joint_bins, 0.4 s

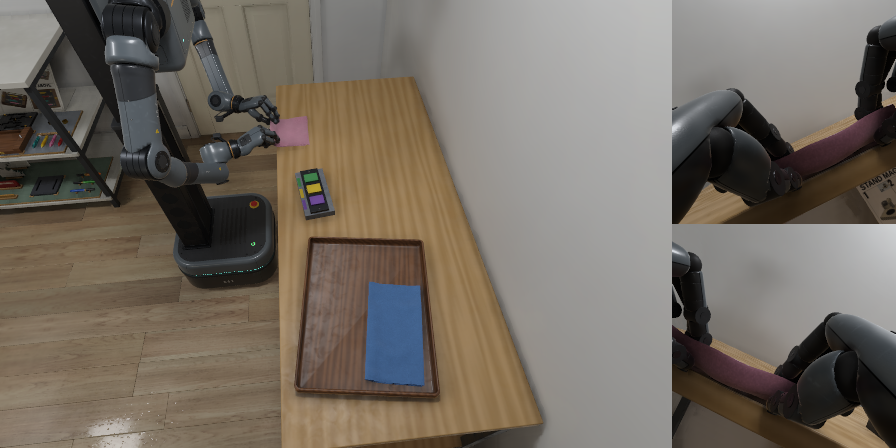R joints -8 43 -69 88 -113 -60 155, 321 -65 21, 70 37 -61, 64 5 77, 0, tips 17 36 125, 24 52 125, 6 51 126, -14 43 56. L joints -5 40 -72 87 -110 -61 152, 322 38 21, 70 -37 -61, -64 5 -77, 0, tips 17 -35 124, 24 -52 125, 6 -51 126, -14 -42 56. Torso joints 766. Base. Camera 437 -1127 953, 6 58 -81, 99 -11 -1

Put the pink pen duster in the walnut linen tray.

127 129 128 131 129 129 126 0 128 128 128 128 128 128 128 128 128 128 128 128 128 130 129 132 129 129 126 0 128 128 128 128 128 128 128 128 128 128 128 128 128 128 128 128
